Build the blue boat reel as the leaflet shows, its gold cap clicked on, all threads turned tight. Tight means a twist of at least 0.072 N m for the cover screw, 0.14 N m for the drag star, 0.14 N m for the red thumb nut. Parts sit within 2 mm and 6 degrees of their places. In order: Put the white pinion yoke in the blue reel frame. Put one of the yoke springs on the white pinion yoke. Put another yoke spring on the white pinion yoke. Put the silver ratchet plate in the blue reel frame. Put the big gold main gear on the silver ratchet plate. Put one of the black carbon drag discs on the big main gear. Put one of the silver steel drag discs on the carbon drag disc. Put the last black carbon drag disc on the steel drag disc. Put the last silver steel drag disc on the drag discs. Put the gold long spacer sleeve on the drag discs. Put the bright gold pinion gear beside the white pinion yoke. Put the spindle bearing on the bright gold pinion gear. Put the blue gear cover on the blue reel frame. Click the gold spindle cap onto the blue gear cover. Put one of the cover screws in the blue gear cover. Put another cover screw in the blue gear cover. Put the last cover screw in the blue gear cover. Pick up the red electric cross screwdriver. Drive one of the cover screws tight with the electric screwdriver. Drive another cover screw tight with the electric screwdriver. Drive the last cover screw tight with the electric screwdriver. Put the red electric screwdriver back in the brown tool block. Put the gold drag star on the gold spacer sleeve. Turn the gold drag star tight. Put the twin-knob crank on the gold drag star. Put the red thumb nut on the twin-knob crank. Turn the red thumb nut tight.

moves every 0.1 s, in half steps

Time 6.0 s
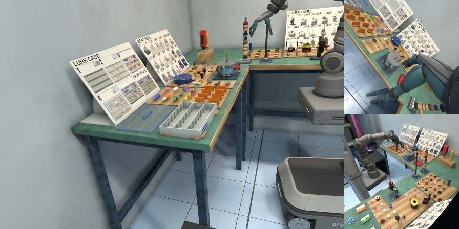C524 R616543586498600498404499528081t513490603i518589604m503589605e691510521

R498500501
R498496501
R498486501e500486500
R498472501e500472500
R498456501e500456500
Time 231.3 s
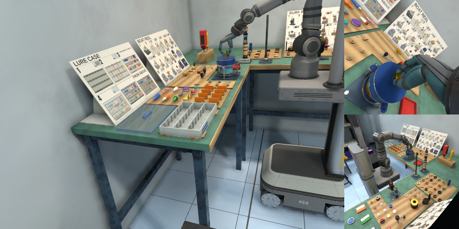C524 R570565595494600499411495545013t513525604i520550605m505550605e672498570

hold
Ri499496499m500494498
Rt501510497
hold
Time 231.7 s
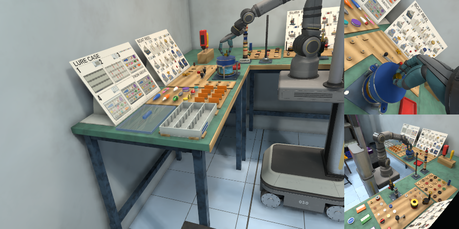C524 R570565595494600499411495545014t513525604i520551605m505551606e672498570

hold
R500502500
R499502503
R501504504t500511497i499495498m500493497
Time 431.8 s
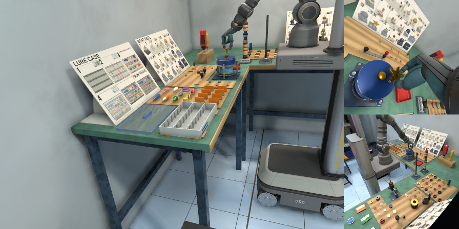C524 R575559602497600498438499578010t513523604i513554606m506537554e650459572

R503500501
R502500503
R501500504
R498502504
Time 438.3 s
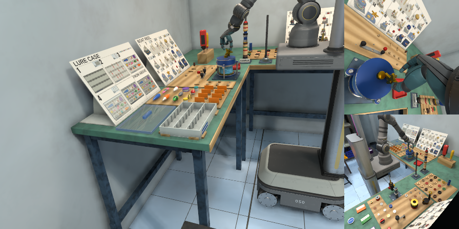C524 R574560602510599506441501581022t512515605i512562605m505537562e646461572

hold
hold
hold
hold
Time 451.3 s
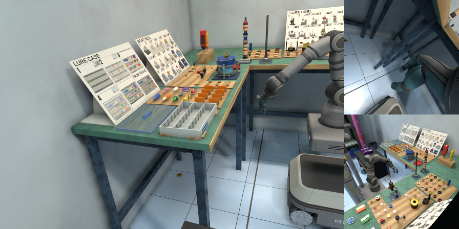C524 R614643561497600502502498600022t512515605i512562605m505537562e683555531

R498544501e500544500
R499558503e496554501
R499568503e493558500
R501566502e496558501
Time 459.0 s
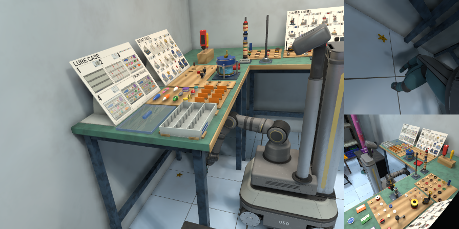C524 R528778613497600500463499593022t512516605i512562605m505537562e574662573

B564500500
B566500500
B564500499
B558500499
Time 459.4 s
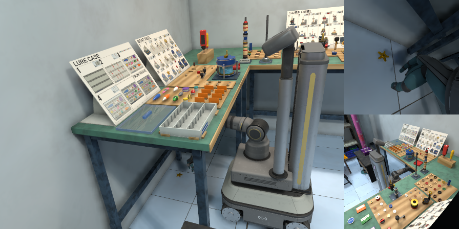C524 R504778624497600500463499593022t512516605i512562605m505537562e550662583

B550500500
B540500500
B527500500
B513500500
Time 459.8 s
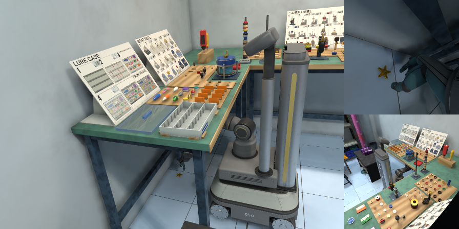C524 R491778630497600500463499593022t512516605i512562605m505537562e534662590

hold
hold
hold
hold
R490514507500496500500t500496500i500504500
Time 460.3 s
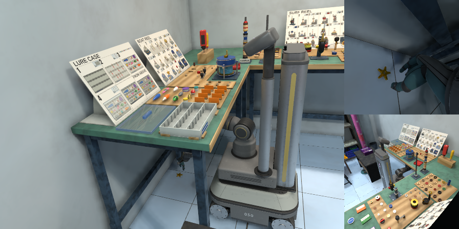C524 R490778630497600500463499593022t512516605i512562605m505537562e533662591

R480532514500494500500
R472548519500490500500
R470556520500488500500
R476558514500488500500
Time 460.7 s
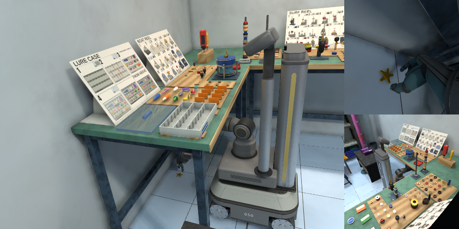C524 R487784633497600500459499591027t512512605i512566605m505537562e533669591

R484556508501490502500
R493540505
R497522502501496502500
hold
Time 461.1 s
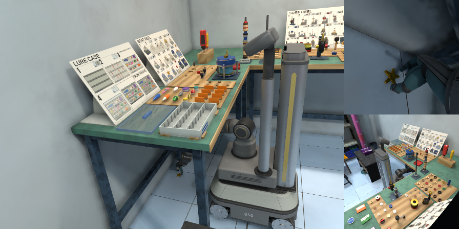C524 R485791634497600500455498589027t512512605i512566605m505537562e534678591

hold
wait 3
R500500500i500502501
Rt500495500i500507501
Rt500487501i500515501
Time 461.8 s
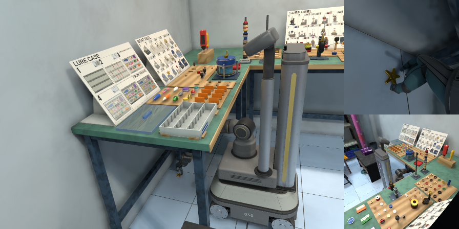C524 R485792634497600500455498589029t512511605i512569606m505537562e534678591

Rt500481499i500519498
Rt501482498i501516497
Ri501508498
hold
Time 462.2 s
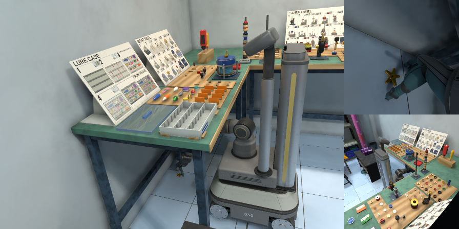C524 R485792634497600500455498589057t513492604i513586605m505537562e534678591

hold
Rt500499500
Rt500507501i500498501
R496500498500498500500t500510499i500492501
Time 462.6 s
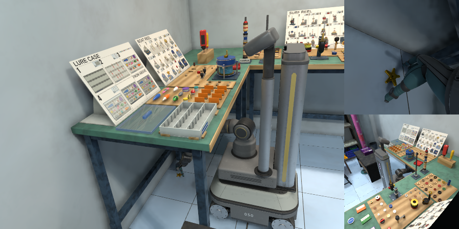C524 R485792634497600500455498589058t513491604i513588604m505537562e534678591

R492500496500496500500t500512495i500489496
R489502495t500510494i500488492
R487502495500494500500t500506495i500492489
R488502493t498501492i500492488
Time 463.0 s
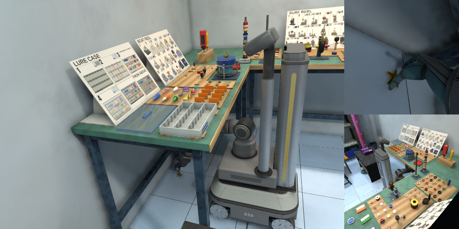C524 R483792633497600500452498588031t518511604i513573597m505537562e534679590

R488502493500494500500t495495492i500490493
R488502493500494500500i501489496
R488502493500494500500i501491499
R488504493i501490500
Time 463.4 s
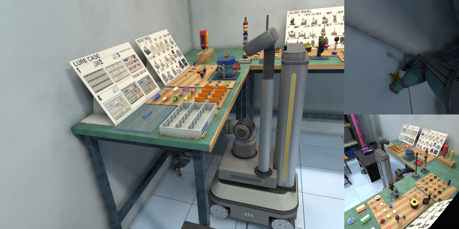C524 R481792632497600500450498586026t514510601i514561592m505537562e533680589

R488504493t498496488i501495500
R489506495t499505492i500495500
R491508497t500510495
R493510497t501510497i500498500
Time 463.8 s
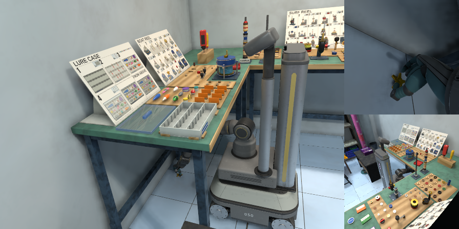C524 R480793631497600500449498586020t513514591i514555592m505537562e533681588

R496512498t501509499
R499512498t501507500
R499512498t500501499i501497499m500500499
Rt500500499i500499500m499500500
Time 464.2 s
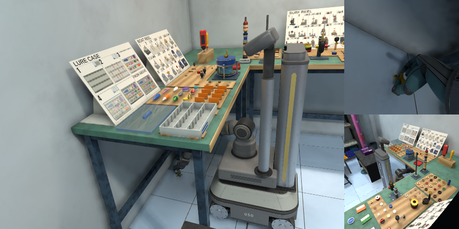C524 R480795631497600500449498586012t514520591i515553591m505537562e533684587

Rt500503499
Ri500501500
Rt501504500i500501500
Rt500501500i500498499m501500500
Rt501501500i500501500
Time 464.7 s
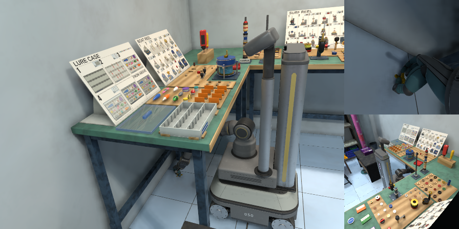C524 R479796631497600500449498586009t514524590i515553591m505537562e533685587

R500500500t500501500
R500504500
R500510500
R500512500
R500512500
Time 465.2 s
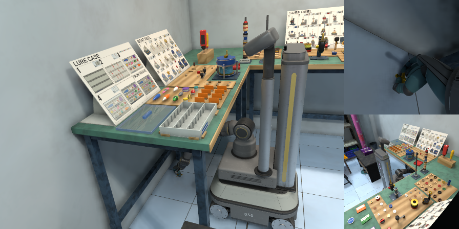C524 R479797631497600500449498586009t514524590i515555591m506537562e534686587

R500510500
R500508500
hold
hold
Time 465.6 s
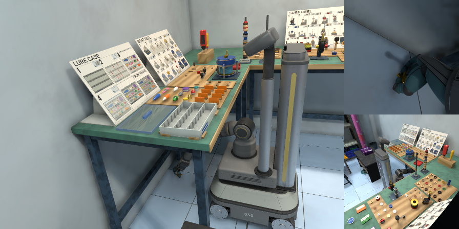C524 R479798631497600500449498586009t514524590i515555591m506537562e534688587

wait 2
R500500500
R500502500
hold
R500504500
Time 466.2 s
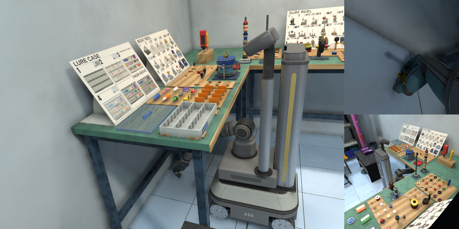C524 R479799631497600500449498586009t514524590i515555591m506537562e534688586

hold
Rt500502500i500497500
R500502500t500504500i500495500
hold
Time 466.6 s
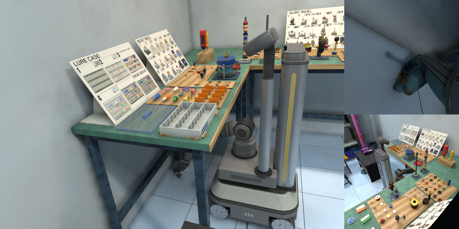C524 R479799631497600500449498586005t514527590i515552591m506537562e534689586

Rt500503500i500495500
Ri500495500
hold
Rt500502500i501495500
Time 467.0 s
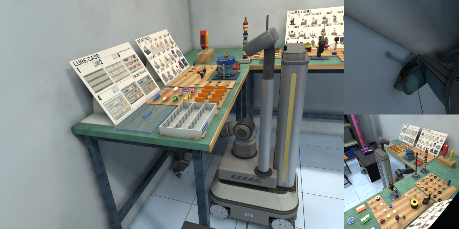C524 R479799631497600500449498586001t515529590i515548592m506537562e534689586

Rt500503500i500500501
Rt500500499i500499499
Rt500502498i500497498m500500497
hold
